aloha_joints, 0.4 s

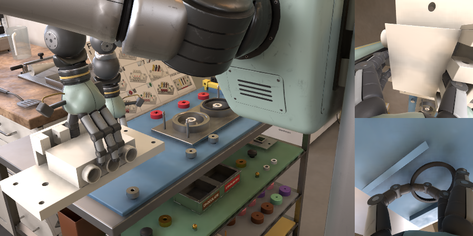R joints 89 -1 -120 57 -63 21 2, 595 -7 26, -9 5 -99, -86 50 10, 0, tips 0 -14 129, 23 91 139, 0 4 131, -23 93 137. L joints 115 47 -118 129 -74 16 -11, 380 219 178, -16 0 -99, 99 -1 -16, 116, tips 0 64 146, 23 -53 147, 0 -70 147, -23 -53 147. Torso joints 855. Base. Camera -230 630 566, 61 -68 -42, -75 -66 -4
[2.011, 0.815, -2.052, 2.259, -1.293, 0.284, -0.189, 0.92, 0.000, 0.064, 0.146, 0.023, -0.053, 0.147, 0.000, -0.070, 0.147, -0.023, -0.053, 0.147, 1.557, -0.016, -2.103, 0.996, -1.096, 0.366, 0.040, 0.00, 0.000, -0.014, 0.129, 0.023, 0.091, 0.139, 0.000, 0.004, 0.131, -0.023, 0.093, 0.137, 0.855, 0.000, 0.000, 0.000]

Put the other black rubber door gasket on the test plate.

[2.022, 0.816, -2.044, 2.272, -1.297, 0.281, -0.175, 0.80, 0.000, 0.041, 0.149, 0.023, -0.039, 0.147, 0.000, -0.054, 0.151, -0.023, -0.037, 0.147, 1.713, 0.176, -2.053, 1.283, -1.152, 0.361, 0.090, 0.00, 0.000, -0.001, 0.121, 0.023, 0.088, 0.140, 0.000, -0.014, 0.116, -0.023, 0.087, 0.140, 0.856, 0.000, 0.000, 0.000]
